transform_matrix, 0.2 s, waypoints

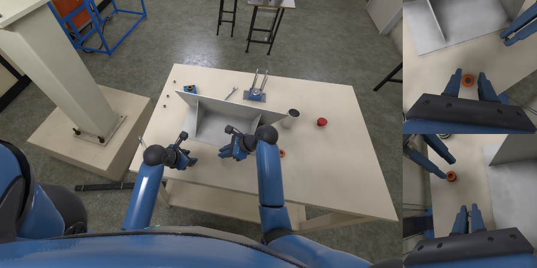R 462 -7 61, 2 57 -82, 100 -4 0, 12. L 421 124 54, 45 -35 -82, -61 -80 1, 39. Base. Head 11 57. Camera 99 14 763, 53 10 -84, 19 -98 0
right matrix: 0.037 0.999 0.022 0.462 0.823 -0.043 0.566 -0.007 0.567 -0.003 -0.824 0.061; gripper: 0.012
left matrix: 0.654 -0.606 0.453 0.421 -0.493 -0.795 -0.352 0.124 0.574 0.007 -0.819 0.054; gripper: 0.039
base: 0.000 0.000 0.000
head: 0.193 1.002

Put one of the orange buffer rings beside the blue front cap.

right matrix: 0.251 0.951 0.179 0.470 0.783 -0.309 0.540 -0.065 0.569 0.005 -0.822 0.074; gripper: 0.000
left matrix: 0.653 -0.606 0.455 0.421 -0.494 -0.796 -0.351 0.123 0.574 0.004 -0.819 0.054; gripper: 0.060
